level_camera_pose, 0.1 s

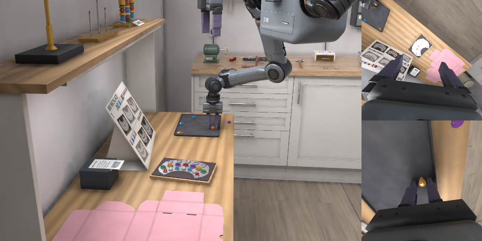R 152 688 1927, -1 100 0, 99 1 -14, 28. L 105 169 1472, 0 100 0, 30 0 -95, 94. Base. Camera 709, 0 32 95, 100 1 0
R538672732499600500599501486028 L526542618500600500530500405094 B500500500

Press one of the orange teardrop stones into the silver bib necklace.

R538672732499600500599501486000
